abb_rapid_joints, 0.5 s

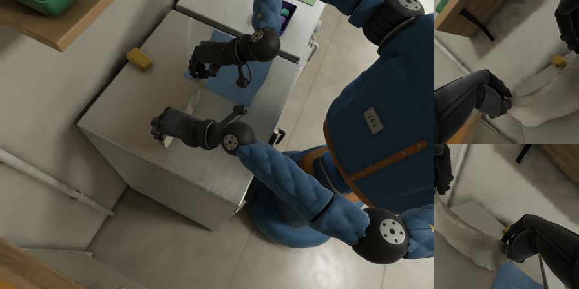R joints 102 59 -97 123 43 -99 103, 530 -340 1007, 16 -14 -98, 74 -64 21, 0, tips 18 45 121, 25 61 125, 6 50 122, -13 51 121. L joints 94 -7 -94 56 -129 33 -135, 663 -197 1008, 31 -26 -91, -70 59 -41, 0, tips 17 -44 121, 25 -60 125, 6 -58 125, -13 -52 121. Torso joints 338. Camera 694 107 1618, -21 -34 -92, -94 32 9
T_ROB_R: MoveAbsJ [101.7,58.7,-97.5,122.9,43.3,-98.9,102.8], vmax, fine, tool0;
T_ROB_R: g_MoveTo 0.0;
T_ROB_R: Set_thumb [17.6,44.8,120.6];
T_ROB_R: Set_index [24.8,61.5,125.5];
T_ROB_R: Set_middle [5.6,50.5,121.6];
T_ROB_R: Set_ring [-12.9,51.3,121.2];
T_ROB_L: MoveAbsJ [93.6,-7.2,-93.7,55.6,-128.5,32.6,-134.9], vmax, fine, tool0;
T_ROB_L: g_MoveTo 0.0;
T_ROB_L: Set_thumb [17.5,-44.0,121.1];
T_ROB_L: Set_index [24.7,-60.2,125.3];
T_ROB_L: Set_middle [5.6,-58.5,124.7];
T_ROB_L: Set_ring [-13.0,-52.1,120.8];
Set_torso [337.9];

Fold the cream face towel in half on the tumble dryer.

T_ROB_R: Set_thumb [20.9,68.0,108.3];
T_ROB_R: Set_index [22.8,37.8,115.6];
T_ROB_R: Set_middle [5.6,47.2,120.0];
T_ROB_R: Set_ring [-13.0,50.7,121.2];
T_ROB_L: MoveAbsJ [93.5,-7.0,-93.7,56.0,-129.0,32.8,-134.5], vmax, fine, tool0;
T_ROB_L: Set_thumb [21.4,-68.7,108.1];
T_ROB_L: Set_index [22.7,-39.2,116.3];
T_ROB_L: Set_middle [5.6,-48.4,120.5];
T_ROB_L: Set_ring [-13.1,-52.0,120.8];
